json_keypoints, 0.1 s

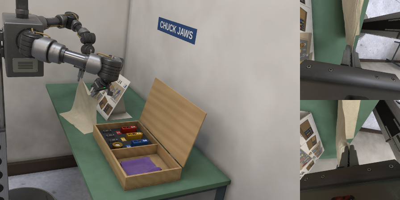R 422 -107 224, -30 53 -79, -87 -49 0, 2. L 407 185 221, -29 -22 -93, -96 0 30, 2. Base. Camera -77 -1770 880, 44 83 -35, 90 -43 12
{"right": {"points": [458.1, -170.7, 319.3, 431.1, -101.6, 224.4, 412.1, -112.3, 224.5]}, "left": {"points": [441.6, 212.1, 332.4, 396.4, 185.4, 224.0, 417.3, 185.3, 217.5]}, "base": [0.0, 0.0, 0.000]}

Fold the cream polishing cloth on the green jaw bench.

{"right": {"points": [441.4, -167.9, 333.8, 408.4, -98.6, 240.9, 391.4, -109.5, 241.1]}, "left": {"points": [426.8, 214.8, 351.5, 375.5, 187.6, 246.0, 394.5, 187.5, 238.8]}}
